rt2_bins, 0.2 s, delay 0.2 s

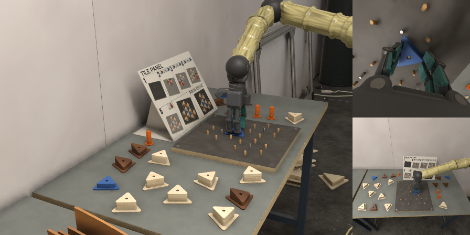R 623 -326 48, -1 1 -100, -67 -74 0, 53. Base. Camera 1169 1013 625, -21 -91 -35, -97 23 -3

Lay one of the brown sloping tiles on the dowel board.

0 119 101 144 128 128 112 104 128 128 128
